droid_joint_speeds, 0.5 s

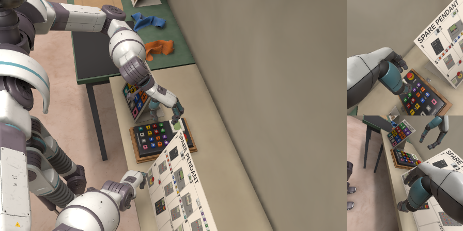R joints 31 90 -73 134 49 -16 3, 310 -293 877, 4 5 -100, 58 81 6, 70, tips 21 13 153, 30 103 155, 6 104 155. L joints 63 34 -79 129 29 -87 68, 490 -44 993, 0 0 -100, -94 33 0, 53, tips 22 -21 153, 33 -94 155, 9 -95 155. Torso joints 569. Base. Camera 275 -1005 2094, 17 65 -74, 97 -24 1

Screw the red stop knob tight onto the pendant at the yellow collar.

done
